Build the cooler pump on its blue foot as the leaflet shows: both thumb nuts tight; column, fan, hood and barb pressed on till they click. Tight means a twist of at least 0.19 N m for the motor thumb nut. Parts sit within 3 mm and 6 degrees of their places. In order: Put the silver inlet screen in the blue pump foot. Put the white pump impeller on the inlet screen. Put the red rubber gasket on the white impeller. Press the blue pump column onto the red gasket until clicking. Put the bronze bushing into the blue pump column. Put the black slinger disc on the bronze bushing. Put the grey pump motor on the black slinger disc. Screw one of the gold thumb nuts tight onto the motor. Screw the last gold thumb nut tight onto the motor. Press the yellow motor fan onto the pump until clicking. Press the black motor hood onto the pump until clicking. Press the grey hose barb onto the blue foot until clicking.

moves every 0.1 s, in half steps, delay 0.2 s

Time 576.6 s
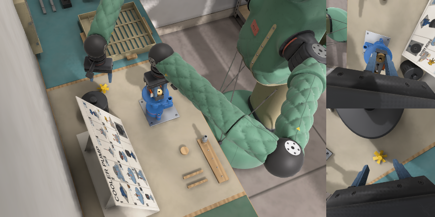C558 R447805481499600500400499505068e493712594 L508776446500600500406500465024e601729361

L500496502498614500500e486522502
L500496502500612500500e486524502
L502496502500614500500e486524502
L502496502500612500500e486524502
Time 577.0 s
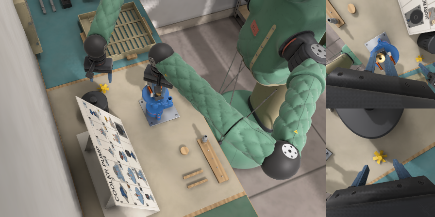C558 R447805481500600500400500505068e493712594 L508776446500600500410500543024e600733360

L502498502500610500500e486524502
L502498500500612500500e486522504
L502498500498614500500e486524504
L502498500498612500500e486524504
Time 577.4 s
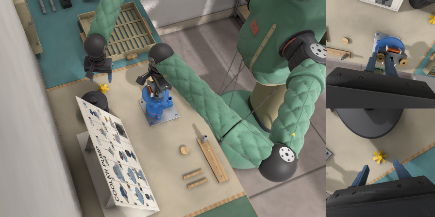C558 R447805481500600500400499505068e493712594 L508776446500600500461500592024e599736360

L502498500498612500500e486522504
L502498500498612500500e486522504
L502498500498610500500e488522504
L502498498498612500500e488520504
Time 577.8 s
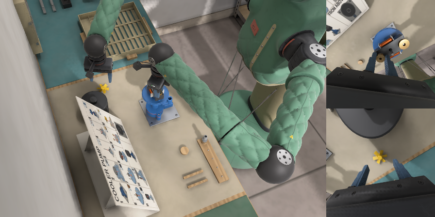C558 R447805481499600500400499505068e493712594 L508776446500600500551500586024e598740360

L502498498498612500500e488520504
L502498498498610500500e488520504
L502498498498610500500e488520504
L502498498498612500500e488520504
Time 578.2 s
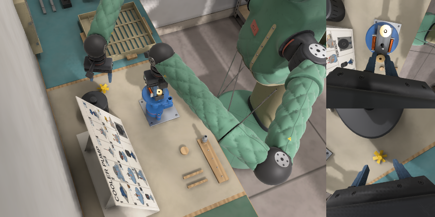C558 R447805481499600500400499505068e493712594 L508776446500600500598500522024e597743360

L500498498498610500500e488518504
L500498498498612500500e488520504
L500498498498612500500e490518504
L500498498498612500500e490518504
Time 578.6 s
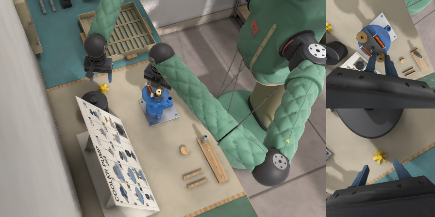C558 R447805481499600500400499505068e493712594 L508776446500600500583500444024e596746360

L500498498498610500500e490518504
L498498498498612500500e488518504
L498498500500610500500e488522504
L498498500500606502500e490520504
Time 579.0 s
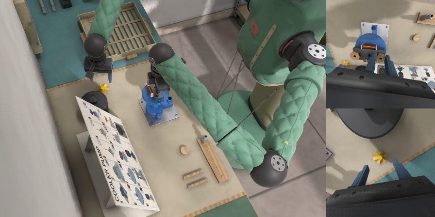C558 R447805481499600500400499505068e493712594 L509776446500600500514500401024e596749360

L498498500500566502500e492514504
hold
L500498502498504500500
hold
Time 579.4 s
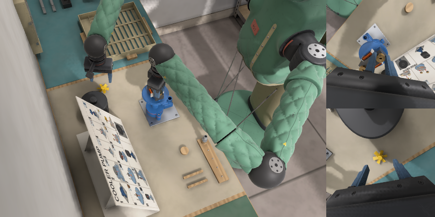C558 R447805481499600500400499505068e493712594 L509776446500600500449500414024e595752360

hold
L502498502500500500500
hold
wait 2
L500498502498456502514
